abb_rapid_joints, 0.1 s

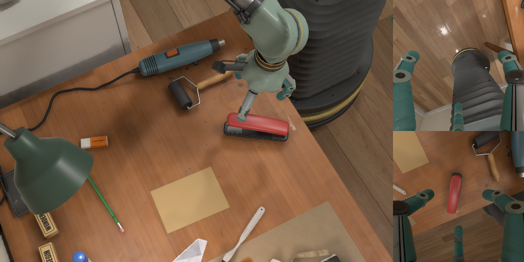R joints -38 125 21 105 -94 83 60, 420 -439 159, -8 -10 -99, -58 81 -3, 96, tips 0 -56 147, 48 28 147, -48 28 147. L joints 113 4 -93 87 -103 110 -43, 448 -60 269, 0 0 -100, 0 -100 0, 142, tips 0 82 147, 71 -41 147, -71 -41 147. Torso joints 280. Camera 892 -768 1215, -39 16 -91, 44 89 -3
T_ROB_R: MoveAbsJ [-38.0,125.5,21.2,105.4,-94.0,82.8,59.9], vmax, fine, tool0;
T_ROB_R: g_MoveTo 95.8;
T_ROB_R: Set_thumb [0.0,-56.5,146.8];
T_ROB_R: Set_index [48.1,28.0,146.8];
T_ROB_R: Set_middle [-48.1,28.0,146.8];
T_ROB_L: MoveAbsJ [112.8,4.2,-92.9,87.0,-102.7,109.7,-43.2], vmax, fine, tool0;
T_ROB_L: g_MoveTo 142.1;
T_ROB_L: Set_thumb [0.0,82.0,146.6];
T_ROB_L: Set_index [71.1,-41.0,146.5];
T_ROB_L: Set_middle [-71.1,-41.0,146.5];
Set_torso [280.0];

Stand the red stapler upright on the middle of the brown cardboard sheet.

T_ROB_R: MoveAbsJ [-46.6,127.4,23.5,107.1,-98.3,76.3,57.1], vmax, fine, tool0;
T_ROB_R: g_MoveTo 93.2;
T_ROB_R: Set_thumb [0.0,-54.5,146.8];
T_ROB_R: Set_index [47.0,27.5,146.9];
T_ROB_R: Set_middle [-47.0,27.5,146.9];
